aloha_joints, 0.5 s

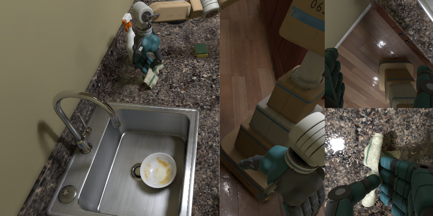R joints 35 41 65 -143 103 -133, 574 -506 968, 1 0 -100, 60 -80 0, 0, tips 0 -11 176, 43 14 182, 14 14 182, -14 14 182, -43 14 182. L joints 53 15 64 18 -115 99, 652 242 1037, 0 0 -100, 0 -100 0, 156, tips 0 97 180, 43 -93 183, 14 -93 183, -14 -93 183, -43 -93 183. Torso joints 629. Camera 974 258 1650, -32 -56 -77, -81 58 -8
[0.924, 0.267, 1.115, 0.309, -2.004, 1.735, 1.00, 0.000, 0.097, 0.180, 0.043, -0.093, 0.183, 0.014, -0.093, 0.183, -0.014, -0.093, 0.183, -0.043, -0.093, 0.183, 0.615, 0.718, 1.135, -2.491, 1.805, -2.325, 0.00, 0.000, -0.011, 0.176, 0.043, 0.014, 0.182, 0.014, 0.014, 0.182, -0.014, 0.014, 0.182, -0.043, 0.014, 0.182, 0.629]

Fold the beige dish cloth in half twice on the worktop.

[0.924, 0.266, 1.115, 0.308, -2.003, 1.734, 1.00, 0.000, 0.097, 0.180, 0.043, -0.093, 0.183, 0.014, -0.093, 0.183, -0.014, -0.093, 0.183, -0.043, -0.093, 0.183, 0.523, 0.667, 1.313, -2.495, 1.853, -2.224, 0.00, 0.000, -0.001, 0.171, 0.043, 0.009, 0.180, 0.014, 0.009, 0.180, -0.014, 0.009, 0.180, -0.043, 0.009, 0.180, 0.629]
